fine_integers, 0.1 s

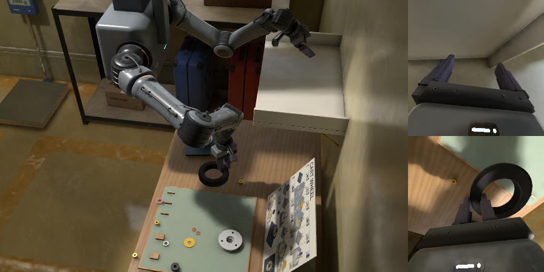R 370 -195 128, 0 0 -100, -73 -68 0, 24. L 662 243 462, 59 38 -71, -22 92 31, 94. Base. Camera 529 -1406 1459, -14 71 -69, 98 18 -2
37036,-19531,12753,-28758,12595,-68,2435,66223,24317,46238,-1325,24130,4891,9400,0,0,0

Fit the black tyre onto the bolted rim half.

34617,-15170,13149,-28255,13746,-51,1380,66249,24349,46220,-1318,24129,4895,9400,-2,8,0
